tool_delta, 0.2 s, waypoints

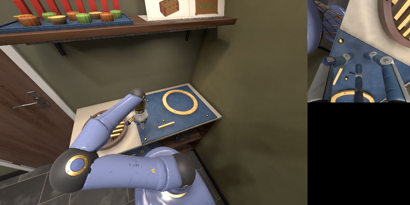R -79 588 358, -1 100 -1, -31 0 95, 28, tips 0 -22 146, 19 11 147, -19 11 146. Base. Camera 1531, 0 73 69, 100 0 0

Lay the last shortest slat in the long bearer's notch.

R445497499500499499501t500500501i500500500m500500500 B500500500
